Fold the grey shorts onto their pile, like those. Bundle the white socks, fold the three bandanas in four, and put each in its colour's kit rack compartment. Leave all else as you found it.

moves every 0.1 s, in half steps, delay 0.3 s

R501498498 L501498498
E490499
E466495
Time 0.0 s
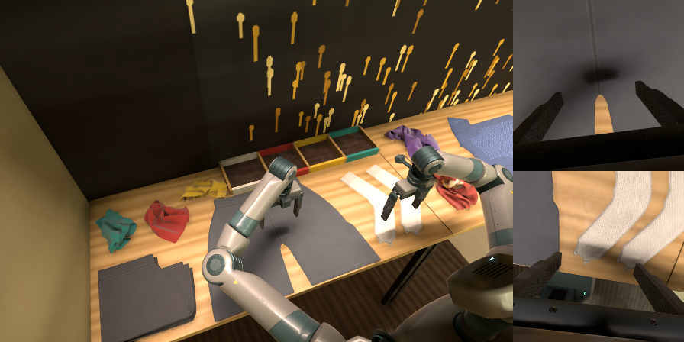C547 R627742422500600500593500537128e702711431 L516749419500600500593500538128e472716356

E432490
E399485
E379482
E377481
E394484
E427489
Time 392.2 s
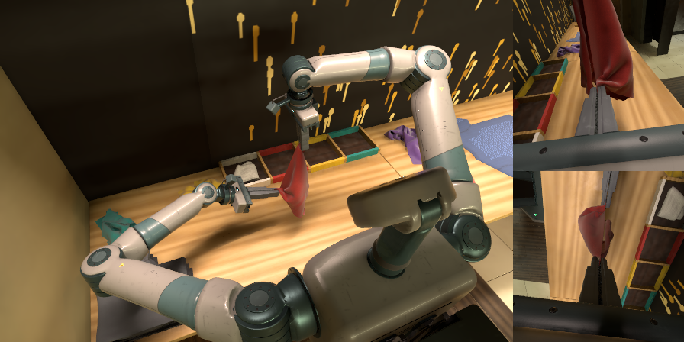C547 R533672435516599506467500594002e607610441 L515720429589534532533500406002e403689341

L501498498499500502532
hold
hold
L503498499
hold
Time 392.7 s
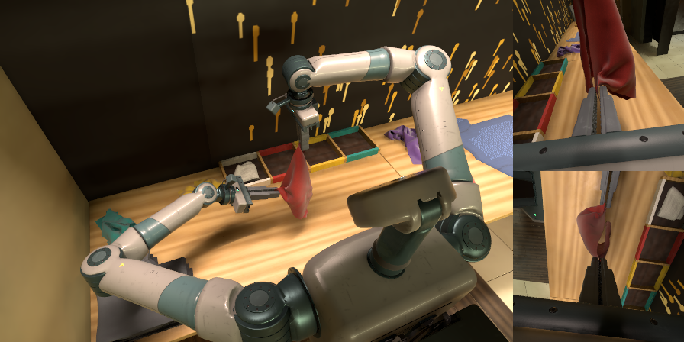C547 R534672435516599506467500594002e607610441 L515720429589534531533500406022e403689341

hold
hold
L493494495
L478490489
L457482483
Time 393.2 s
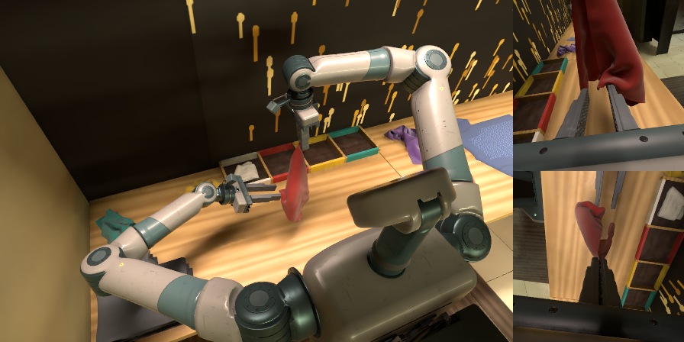C547 R534672435516599506467500594002e607610441 L515720429588534531533500406034e403688341

L441476476e479488451
L439474475
L449478477
L467484485
hold
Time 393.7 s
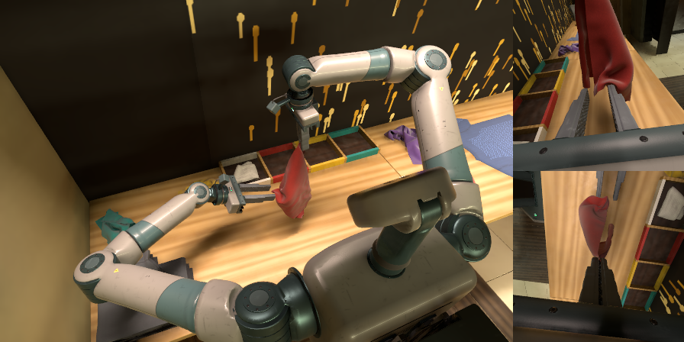C547 R534672435516599505467500594002e607610441 L508718427588535532534500406034e401687337

hold
hold
hold
hold
hold
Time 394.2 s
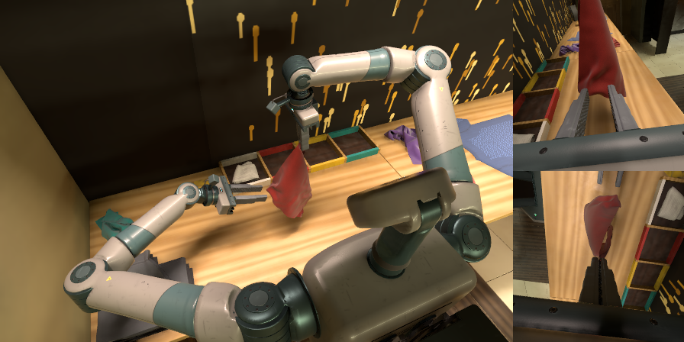C547 R533672435516599506467500594002e607610440 L502715425588534531533500406034e399686331

L504498500
L506498500
hold
hold
hold
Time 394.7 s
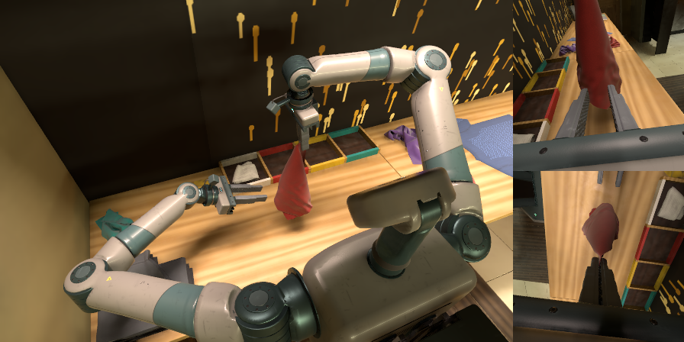C547 R533672435516599506467500594002e607610440 L502715425588534531533500406034e399686331

hold
hold
hold
hold
hold
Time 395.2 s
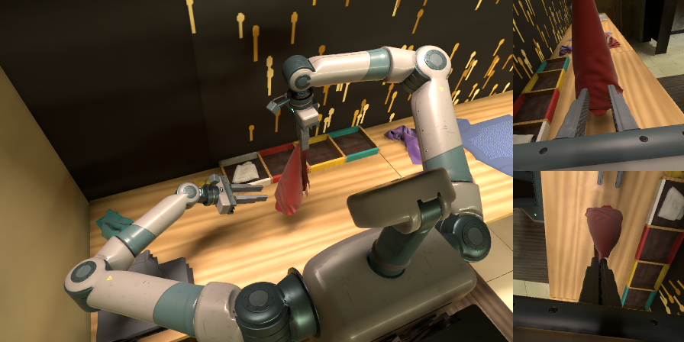C547 R533672435516599506467500594002e607610440 L503715425588534531533500406034e399686331

hold
hold
hold
hold
hold
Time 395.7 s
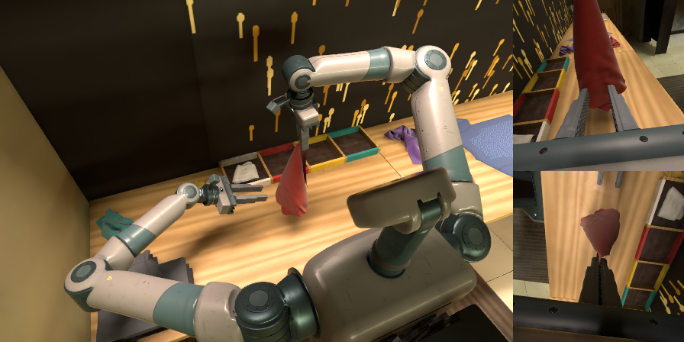C547 R533672435516599506467500594002e607610440 L503715425588534531533500406034e399686331

hold
hold
hold
hold
hold
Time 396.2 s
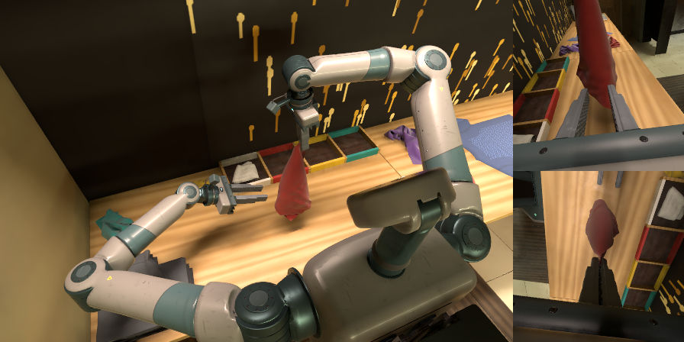C547 R533672435516599506467500594002e607610440 L503715425588534531533500406034e399686331

hold
hold
hold
hold
hold
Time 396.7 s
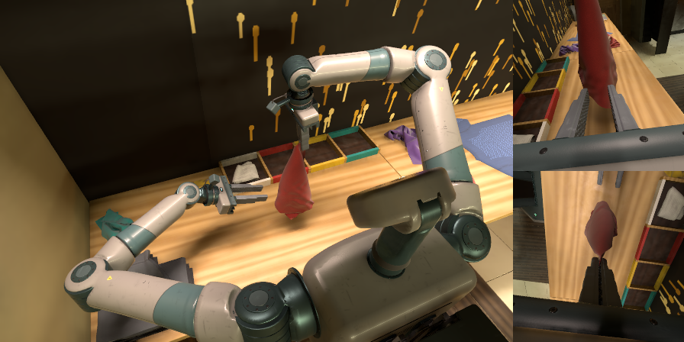C547 R533672435516599506467500594002e607610440 L503715425588534531533500406034e399686331

hold
hold
hold
hold
hold
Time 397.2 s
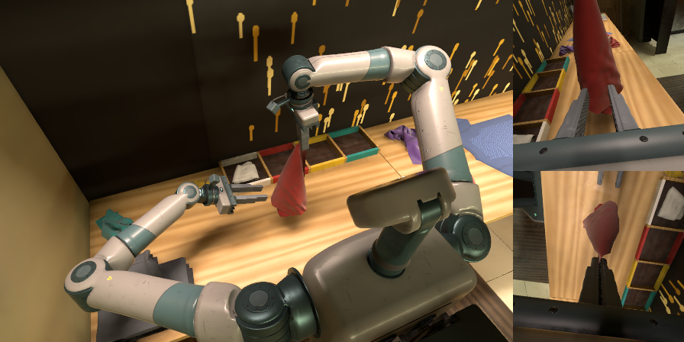C547 R533672435516599506467500594002e607610440 L503715425588534531533500406034e399686331

hold
hold
hold
hold
hold
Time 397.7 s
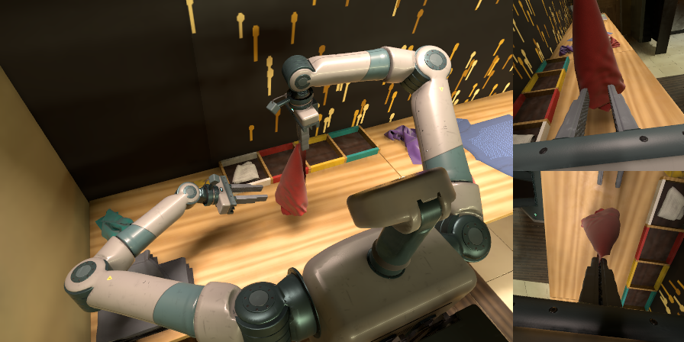C547 R533672435516599506467500594002e607610440 L503715425588534531533500406034e399686331

hold
hold
hold
hold
hold
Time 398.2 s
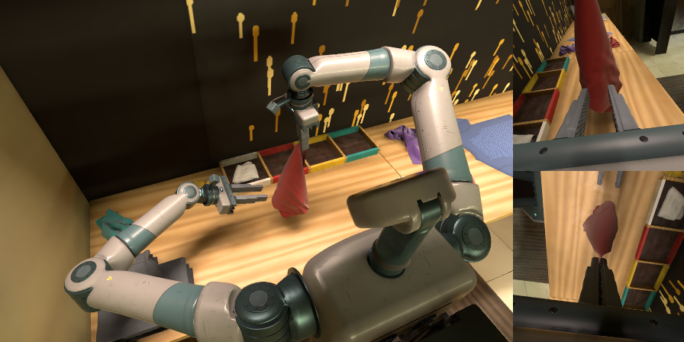C547 R533672435516599506467500594002e607610440 L503715425588534531533500406034e399686331

hold
hold
hold
hold
hold
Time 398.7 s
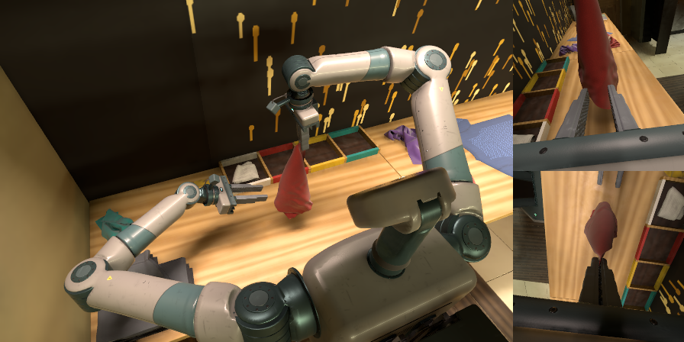C547 R533672435516599506467500594002e607610440 L503715425588534531533500406034e399686331

hold
hold
hold
hold
hold
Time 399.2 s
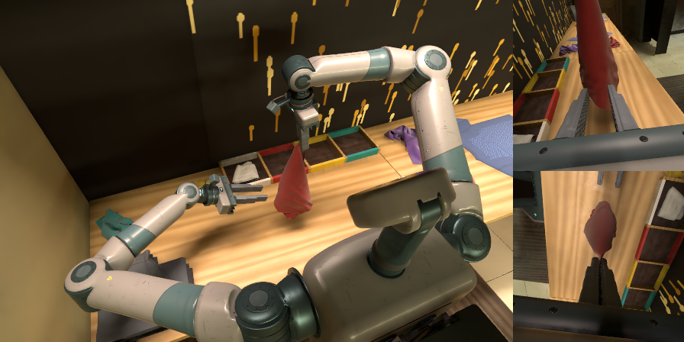C547 R533672435516599506467500594002e607610440 L503715425588534531533500406034e399686331

hold
hold
hold
hold
hold
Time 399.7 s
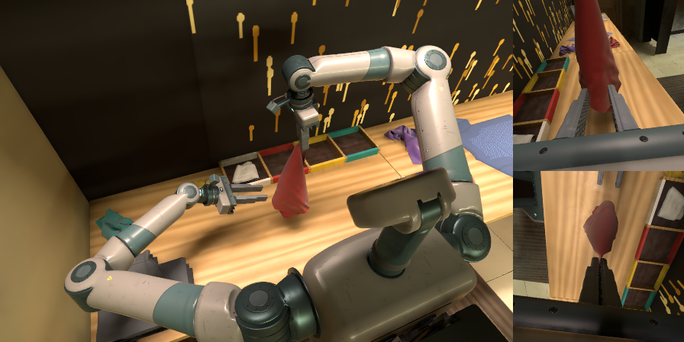C547 R533672435516599506467500594002e607610440 L503715425588534531533500406034e399686331

hold
hold
hold
hold
hold
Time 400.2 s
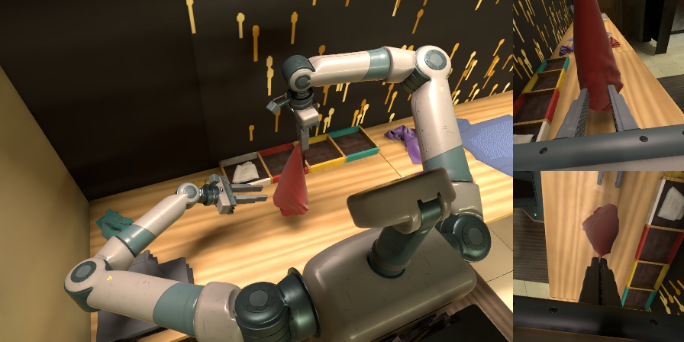C547 R533672435516599506467500594002e607610440 L503715425588534531533500406034e399686331

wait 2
R504498501503496499500
R503498508504490495500 L503498499501496498500
R503498514507484494500 L503498499503492499500
R503498520508478490500e482486491 L500498500503488497500
R503498525511474489500e483474484 L500498500503486497500
R504496527512470487500e481474484 L500500500501484496500
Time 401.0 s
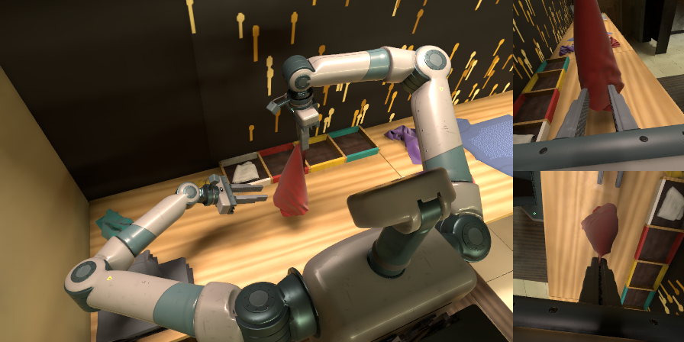C547 R534672436516598507465499594002e607610440 L503715425588534532534500406034e399686331

R505494530512468487500e484480487 L501500498501484496500
R505496530512466487500e484480485 L503502499501484496500
R504496532513466488500e486472481 L502500501502484494500
R503496529513466488500e485476483 L502500501504482495500
R503496529513466488500e487484488 L499502502504482495500
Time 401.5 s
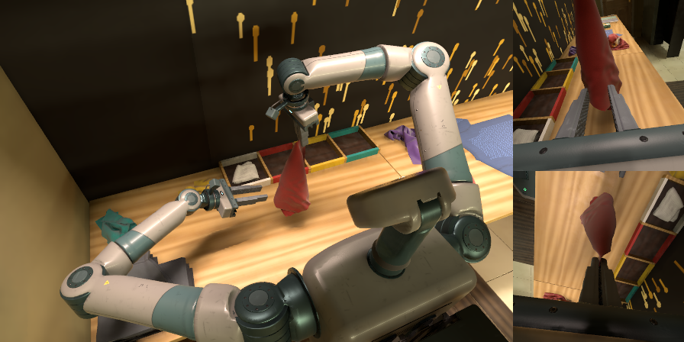C547 R534672440522596516449497586002e604606438 L502715425586532540542501409034e398686327

R503496529512466486500 L499502502503482497500
R503496529512466486500 L500502504501482496500
R503498531512466486500 L503502503501484496500
R505498530512466487500 L503502503501484496500
R505496530512464487500 L501502503501484496500
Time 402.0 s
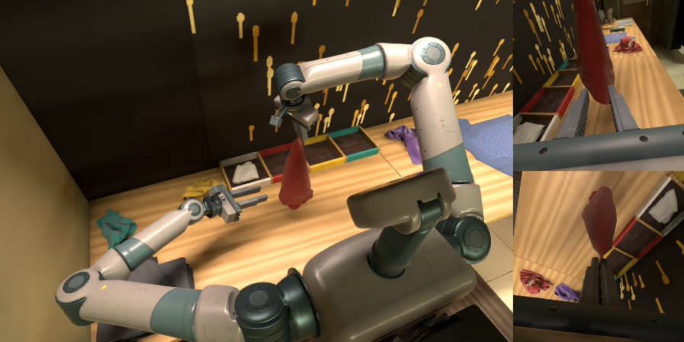C547 R534672447525592529431496572002e602602435 L502716425581528551553501415034e397685323

R505496530512464487500 L503500503503482497500
R505496530513466488500 L501500503503482497500
R505496530519470490500 L503500503503484497500
R503496529525472493500 L502500505501486496500
R503494529527474496500 L506500507503488497500
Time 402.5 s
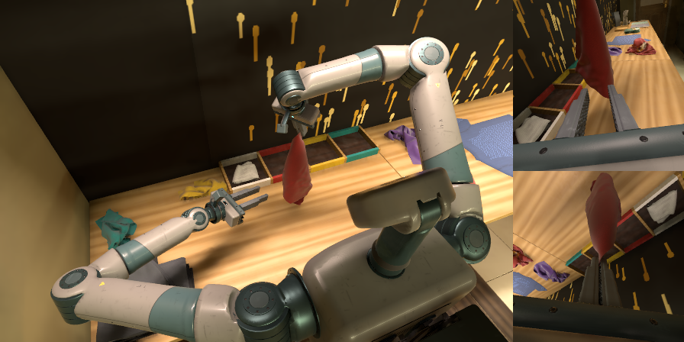C547 R534671453525587542416498553002e601602435 L501717426576526560562500421034e396681323

R503494529529474497500e512492496 L507502509503488497500
R503494529529474499500e514494497 L508502512503488497500
R503494529529474497500e514494497 L510504513503486499500
R503494529529474499500 L511502515503486499500
R504494527529476497500 L513504516503486499500
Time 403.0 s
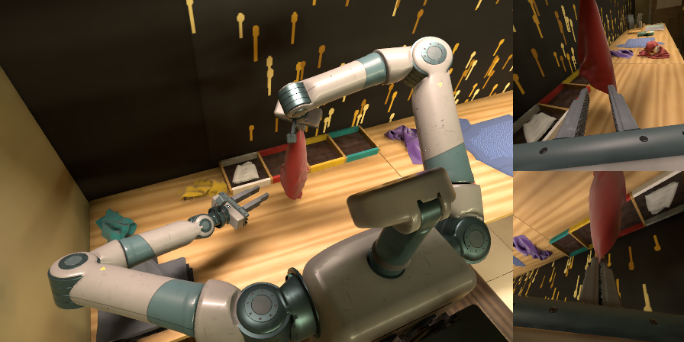C547 R534671459520578559407497536002e603601435 L501717428570522568569500428034e396672328

R504494527529476499500 L516504519503488499500
R504496527529476497500 L518504520503488499500
R503496529529474497500 L519504523503488499500
R503496529529474497500 L521504523503488499500
R503496529529474499500 L523506524503488497500
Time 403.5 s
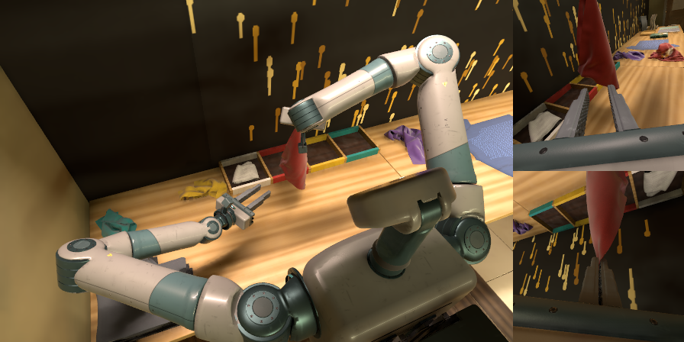C547 R534670465510565576402493518002e606600434 L503718431564520574576500434034e398669336

R506496528529474499500 L524506525503486497500
R506496528529474499500 L524506527503486497500
R504494527529476497500e529528518 L526506528503486499500
R504494527531476497500e530532521 L526508528503488499500
R504494527531476497500 L526508528503488499500
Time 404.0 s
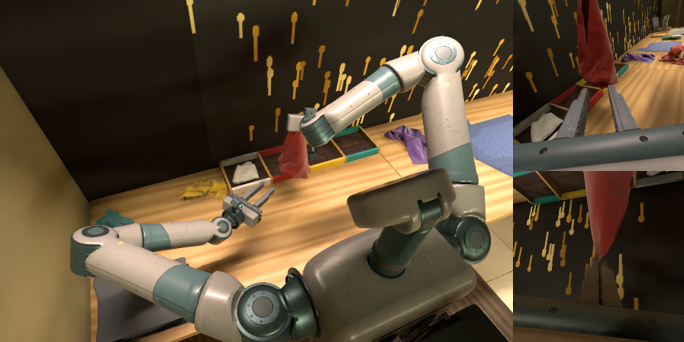C547 R534669471497549587400493500002e611602436 L507720436558517579581500441034e401670345

R505494526529476499500 L526506528503488497500
R506494524525478497500 L524504527503488499496
R504494517520482497500 L520504521503490499500
R504496512516486498500 L515502517
R501496507511490500500 L510500508501496498500
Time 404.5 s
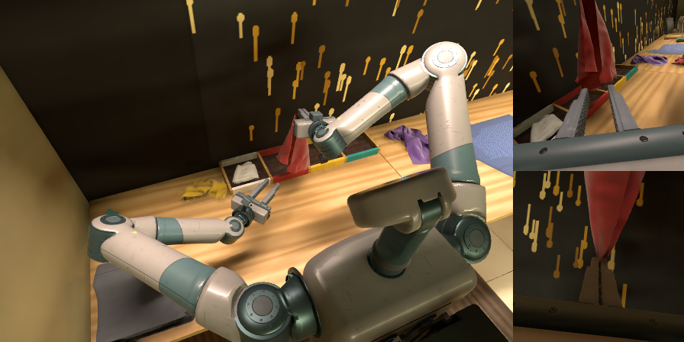C547 R535669477483531594402497483002e617607439 L511721442552515584585500448034e407673355

L505498504
hold
hold
hold
hold
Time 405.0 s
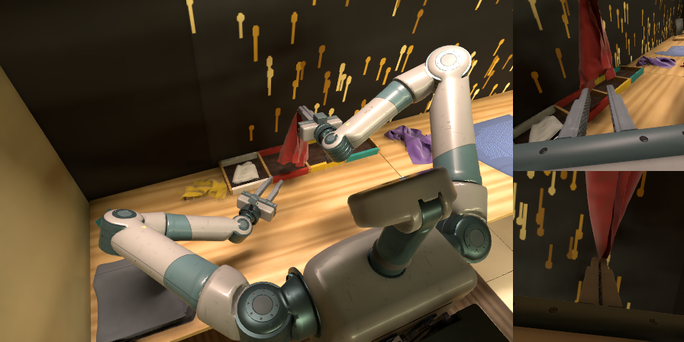C547 R535668480474521594404500473002e622610440 L514722445548514587588500452030e410675361

hold
hold
hold
R501498496
hold
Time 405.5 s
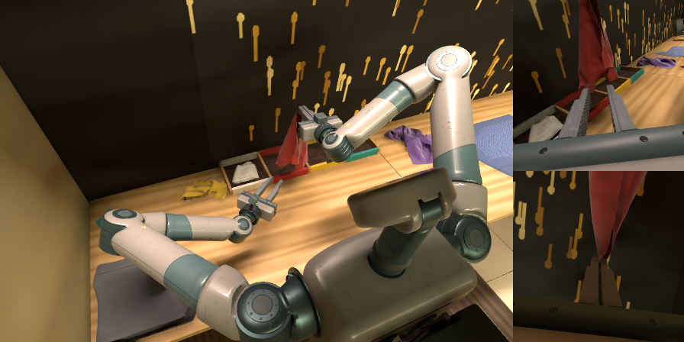C547 R535668480474521594404500473002e622610440 L514722445548514587588500452030e410676361

hold
hold
hold
hold
hold
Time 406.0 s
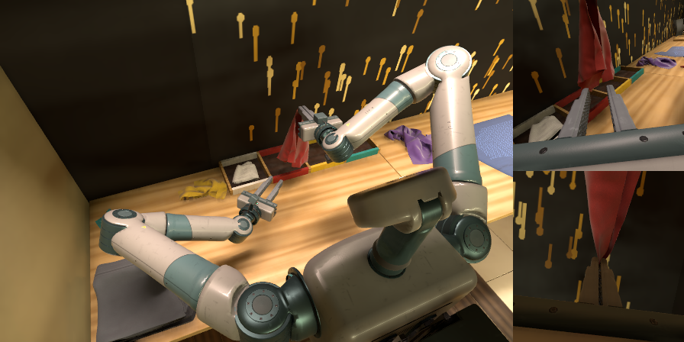C547 R535668480474521594404500473002e622610440 L514722445548514587588500452030e410676361

hold
hold
hold
hold
hold
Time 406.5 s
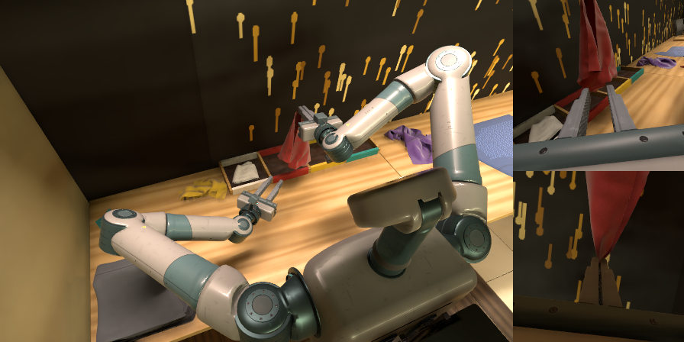C547 R535668480474521594404500473002e622610440 L514722445548514587588500452030e410676361

hold
hold
hold
hold
hold
